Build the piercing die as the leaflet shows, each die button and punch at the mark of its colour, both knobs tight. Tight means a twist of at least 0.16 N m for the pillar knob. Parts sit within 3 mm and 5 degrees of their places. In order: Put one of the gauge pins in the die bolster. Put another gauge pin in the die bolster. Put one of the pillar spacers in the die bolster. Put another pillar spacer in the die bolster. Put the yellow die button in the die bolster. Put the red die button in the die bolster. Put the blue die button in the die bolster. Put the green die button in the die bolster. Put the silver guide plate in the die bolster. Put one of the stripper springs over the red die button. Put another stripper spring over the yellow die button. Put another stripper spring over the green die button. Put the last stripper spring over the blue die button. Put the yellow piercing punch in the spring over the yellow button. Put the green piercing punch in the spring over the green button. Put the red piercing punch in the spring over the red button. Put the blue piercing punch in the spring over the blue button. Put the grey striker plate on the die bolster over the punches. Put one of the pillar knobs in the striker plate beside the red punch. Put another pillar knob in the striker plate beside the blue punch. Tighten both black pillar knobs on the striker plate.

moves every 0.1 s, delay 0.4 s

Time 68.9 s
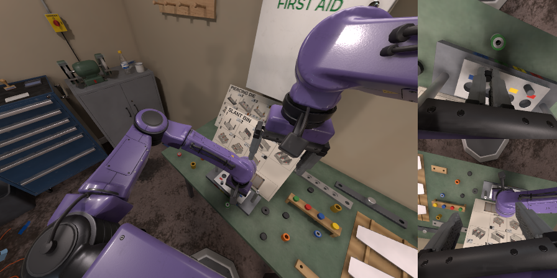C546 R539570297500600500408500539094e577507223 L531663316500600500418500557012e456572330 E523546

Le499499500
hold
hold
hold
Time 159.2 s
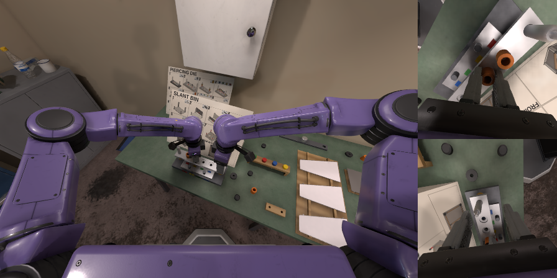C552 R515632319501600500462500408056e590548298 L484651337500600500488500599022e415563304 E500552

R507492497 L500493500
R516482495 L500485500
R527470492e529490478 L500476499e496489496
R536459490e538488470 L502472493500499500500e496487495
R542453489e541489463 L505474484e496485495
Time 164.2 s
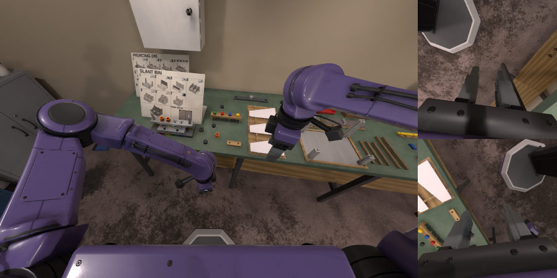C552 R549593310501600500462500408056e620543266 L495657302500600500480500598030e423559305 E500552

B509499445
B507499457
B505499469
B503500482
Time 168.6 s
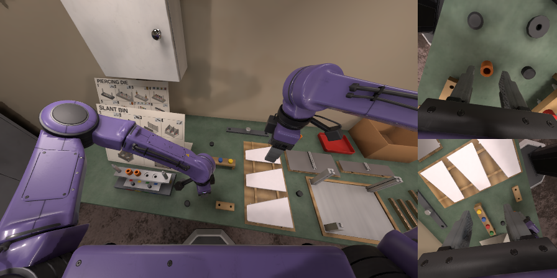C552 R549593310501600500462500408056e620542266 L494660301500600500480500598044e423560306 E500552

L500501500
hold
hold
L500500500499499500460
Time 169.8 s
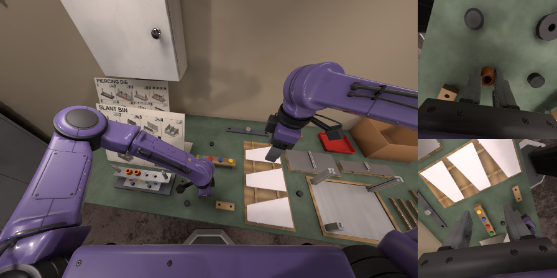C552 R549593310501600500462500408056e620542266 L494666300500600500480500598023e424565307 E500552

L500480500
L500486500
L500492500
hold
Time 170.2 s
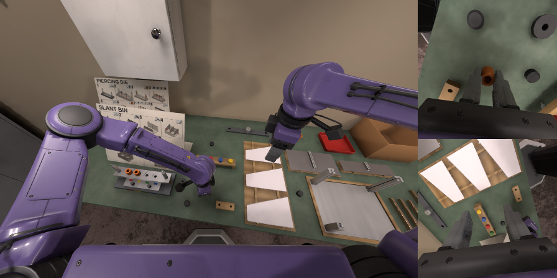C552 R549593310501600500462500408056e620542266 L494661300500600500480500598023e424562306 E500552

hold
hold
Re501496501 L493498503
L485495506
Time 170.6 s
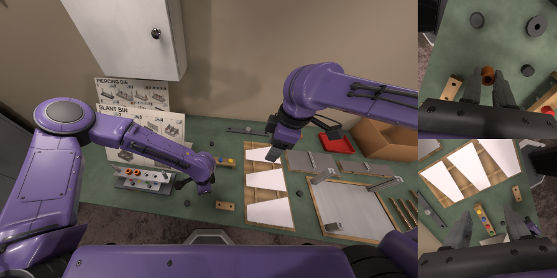C552 R549593310501600500462500408056e620542266 L494656301500600500480500598023e423558305 E500552

L472491513
L462487520e460494485
L455483528e451494479
L452482533e451497476
L451482536500499500500
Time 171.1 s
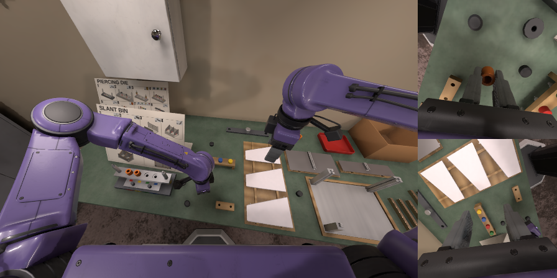C552 R548594310500600500462500408056e620543266 L492657301500600500480500598023e421558304 E500552

L450482537
L449482535
L447484530e464502471
L444488521e463507468
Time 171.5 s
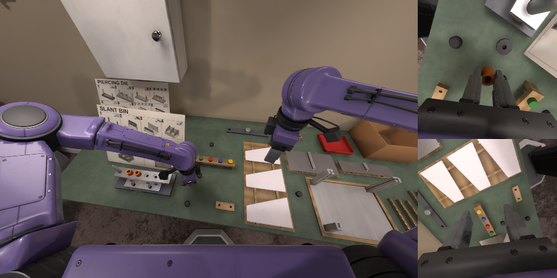C552 R549595310500600500462500408056e620543266 L478652310500600500480500598023e406556298 E500552

L442494511
L441499497
L443503486
L450506478
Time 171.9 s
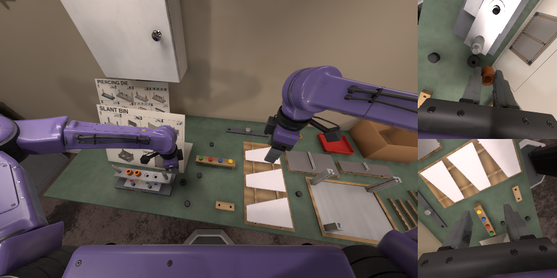C552 R549594310500600500462500408056e620543266 L461646322501600500479500598023e392556289 E500552

L459509476
L473511481
L485510488
hold
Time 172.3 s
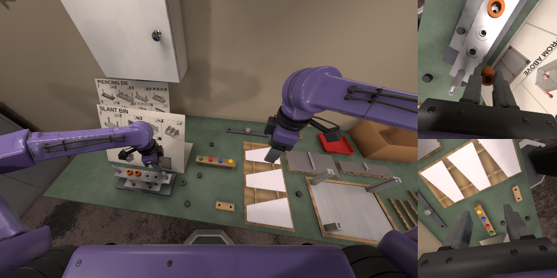C552 R549595310500600500462500408056e620543266 L441645323501600501479500598023e379560275 E500552

L499503498
L500501499
hold
hold
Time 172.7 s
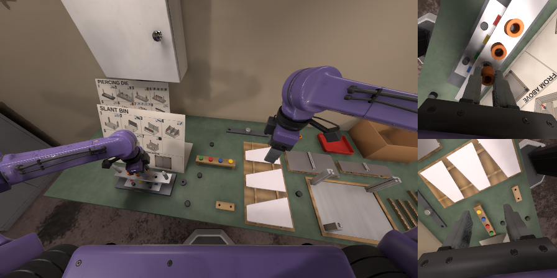C552 R549594310501600500462500408056e620543266 L430648316501600501479500598023e372565263 E500552

hold
L500502500
L500504500
L500507500
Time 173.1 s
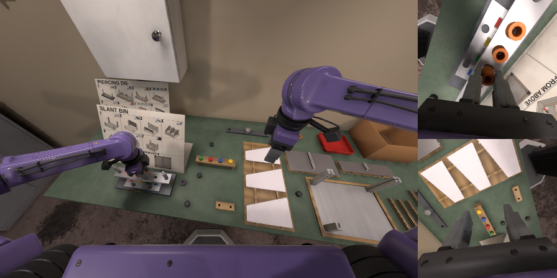C552 R549595310501600500462500408056e620543266 L430649315500600500479500598023e372565262 E500552

L500508500
L500507500
L500505500e500505501
L500504499
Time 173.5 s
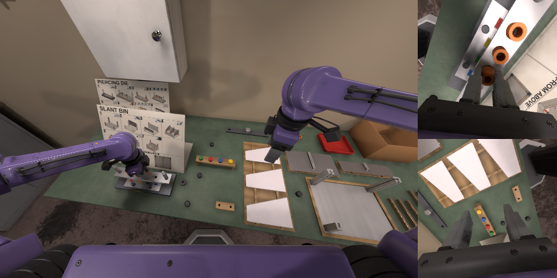C552 R549595310501600500462500408056e620543266 L429650315500600500479500598023e372565262 E500552

hold
hold
hold
L500501500500500500514
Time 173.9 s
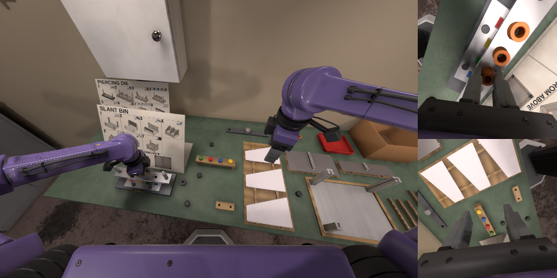C552 R549595310500600500462500408056e620543266 L429652315500600500480500598023e372566263 E500552

L500501500500500500507
hold
hold
R501500500 L500499500
R505503504501502500500 L500495500
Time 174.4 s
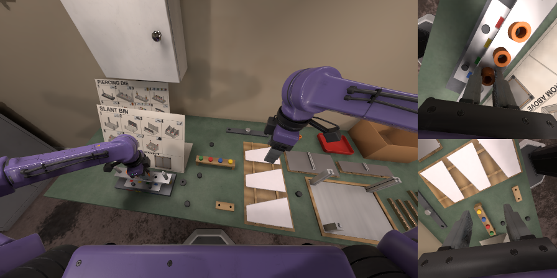C552 R549595310501600500462500408056e620543266 L430652315500600500479500598034e372567263 E500552

R511508509502505500503 L499489500
R522516519503510500500 L499480499
R532523528505514500493 L496474497
R540528534507517500500 L486476492
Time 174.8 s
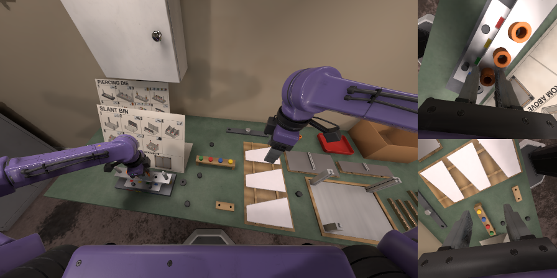C552 R549595310501600500462500408056e620543266 L430652315500600500479500598030e372567263 E500552

R543530537507518500497 L474484486499500500500
R543531537508519500500 L460498479
R543530537508519500497e510524493 L451509474
R543531537508519501500e509523493 L447517472
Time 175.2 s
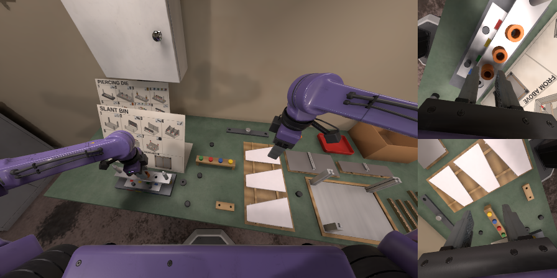C552 R556600317501600504451504413052e623547265 L429645315500600501479499598030e371566260 E500552

R545531538508519501500e508522494 L450520473
R546531538508519502500 L460518477
R547532538509519502500 L472513484
R547532539509519503500 L484508491
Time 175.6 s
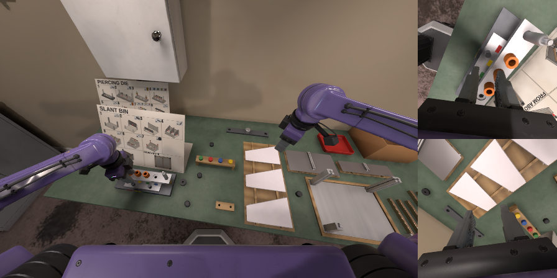C552 R571611330502599512433510426046e627555262 L415644308501600500479500598030e367575244 E500552

R546531539509519503503 L492504496
R545530539509519504500
R545530538509519504495
R545531538509519504500
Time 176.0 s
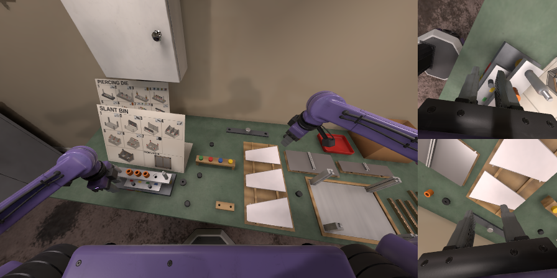C552 R586621343503598520418514444046e629561261 L403650301501600500479500598030e368588226 E500552

R545530538509519504500
R545530539509518505500
R545530539509518505500
R545530539509518506500e489512524
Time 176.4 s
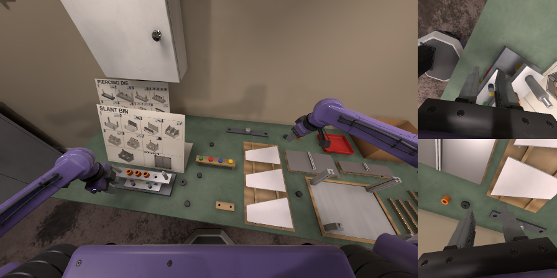C552 R602632356504596528407514465044e629564262 L401650300501600500479500598030e369589224 E500552

R545530538509518506500e487516526
R543530537509517507500e485521527
R540527535509516506500
R532521528508513505500
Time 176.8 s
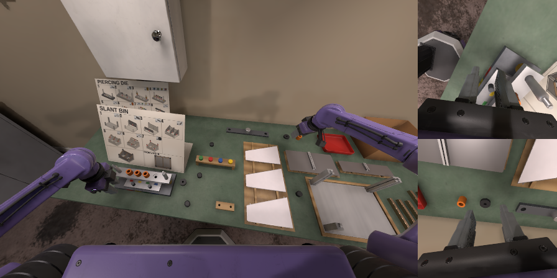C552 R617643369505593536401510487044e626566269 L401650300500600500479500598030e369589224 E500552

R523515520506509503500
R512508512504505502500
R505503506
hold
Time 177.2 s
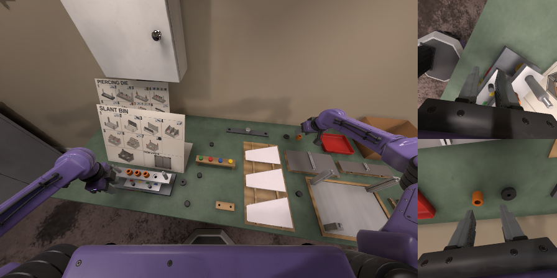C552 R632653381506590543400503507044e621572278 L401650300500600500479500598030e369589224 E500552

hold
hold
R500504500
R500509499
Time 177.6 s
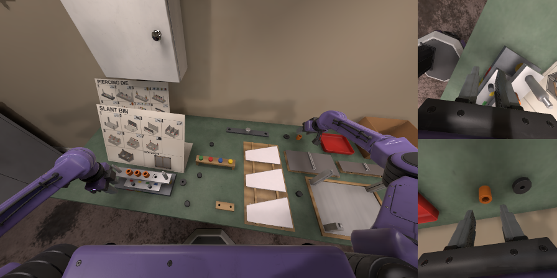C552 R636656385506589546401500514044e618576282 L401650300500600500479500598030e369589224 E500552

R500517499
R500522499
R500522500
R499516500
R500509500
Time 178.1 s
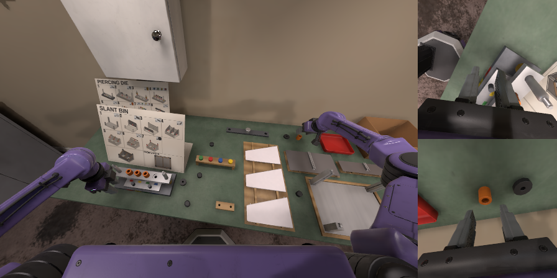C552 R636657385506588546401500514044e618577283 L401650300501600500479500598030e369589224 E500552

hold
hold
hold
R500500500500501500460
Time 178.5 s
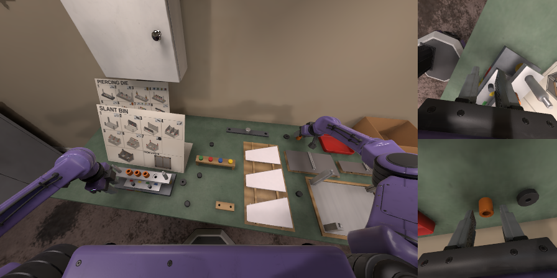C552 R636664384506588546401500514044e616580284 L401650300500600500479500598030e369589224 E500552

R500500500500501500460
R500499500500500500474
hold
R500497500
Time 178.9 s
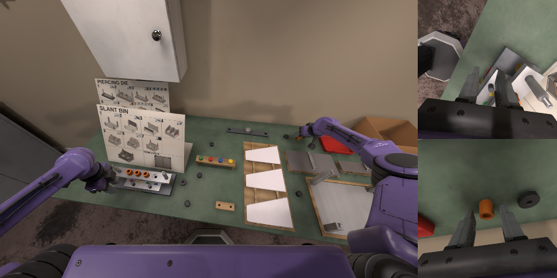C552 R636665384506588546401500514041e616581285 L401650300501600500479500598030e369589224 E500552

R500493500
R500486500
R500479500
R500477500
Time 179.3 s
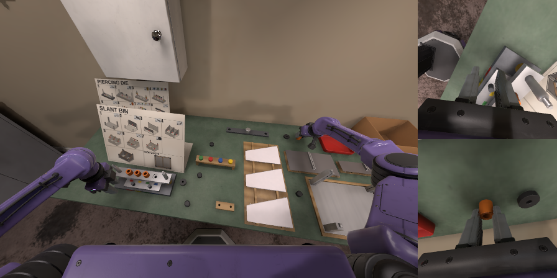C552 R636665384506588546401500514022e616581285 L401650300501600500479500598030e369589224 E500552

R499480500
R499486500
hold
hold
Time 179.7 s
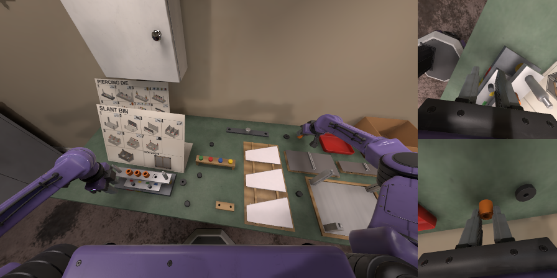C552 R636660385507588547401500514022e617578284 L401650300501600500479500598030e369589224 E500552

hold
R494498497500499500500
R485497492499497500500e508495491
R470495485499495499500e512490485
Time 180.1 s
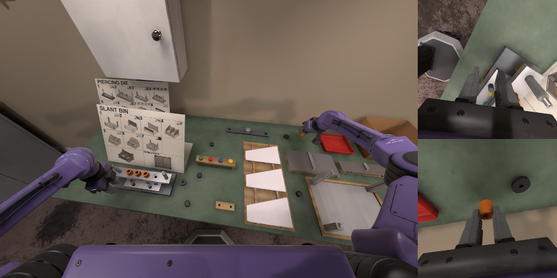C552 R636655385506588546401500514022e618575283 L401650300500600500479500598030e369589224 E500552

R456493479498492499500e514487480
R445491476497490500500
R439491474497489500500
R436491475497489500500
R434492477497489500500
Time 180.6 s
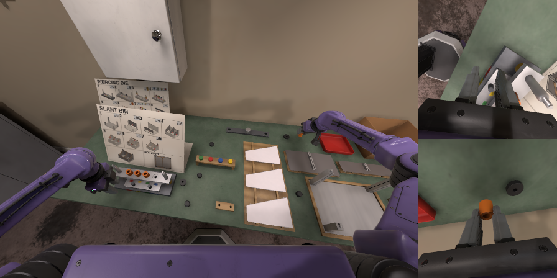C552 R632655382506589546401500511022e620574280 L401650300501600500479500598030e369589224 E500552

R434491479497488500500e501493497
R433490480497488500500
R433490482498488500500
R433490483498489500500
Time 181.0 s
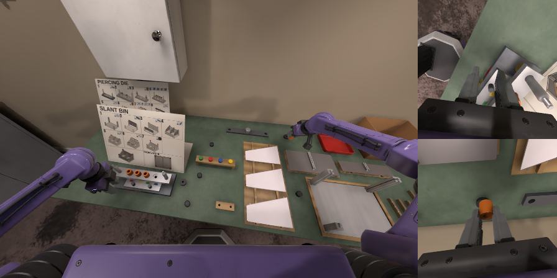C552 R612652374501590544400501499022e624569274 L401650300501600500479500598030e369589224 E500552

R433492483498489500500e490490513
R434491484498488501500e487493517
R434491485498488501500e485491518
R434491486498488501500e481489521
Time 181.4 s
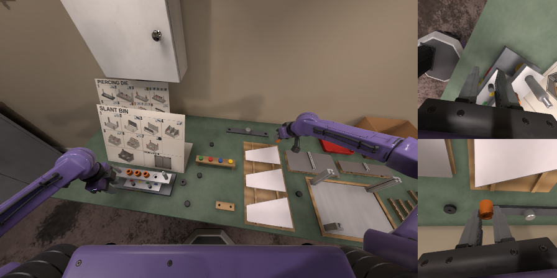C552 R590648367496591541401502486022e624566274 L401650300500600500479500598030e369589224 E500552

R433491486499489501500e478490523
R433491486499489500500e476490524
R433490486500489501500e474492524
R433490485500488501500
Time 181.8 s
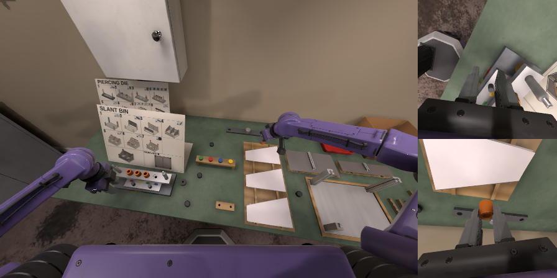C552 R567645362490592539404501473022e620563279 L401650300500600500479500598030e369589224 E500552

R434490485500488501500
R435490485500488501500e466491523
R435490485500488501500e465494522
R435490484500488501500e464495520
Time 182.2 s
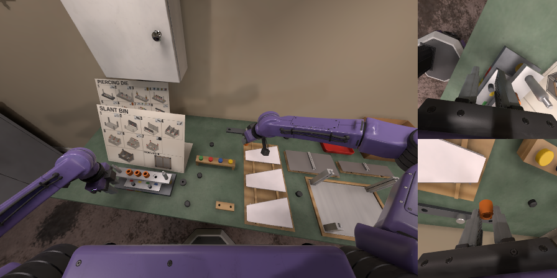C552 R544642357485592536408501460022e611559287 L401650300501600500479500598030e369589224 E500552

R435490483500489502500e461495519
R435489482500489502500e461495517
R435489481501489502500e459497516
R435490480501488502500e458498514
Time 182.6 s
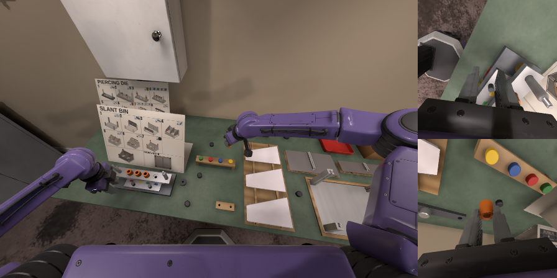C552 R522639352480592533415500448022e600556295 L401651300500600500479500598030e369589224 E500552

R436491478501488502500e457500512
R437492478501488502500e457499509
R438495475501489502500e456503508
R439500474502489502500e455507507
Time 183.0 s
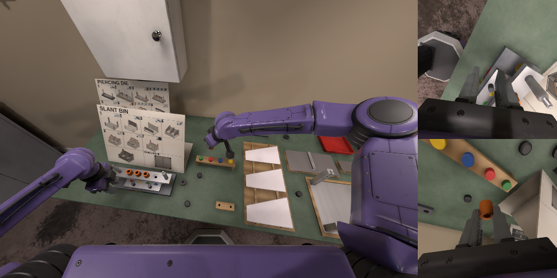C552 R499635346474592530422499437022e586554301 L401650300500600500479500598030e369589224 E500552

R440506471502489502500e454509505
R441511469502489502500e453512503
R442515467502489502500e452513500
R444518466502489502500e453516498
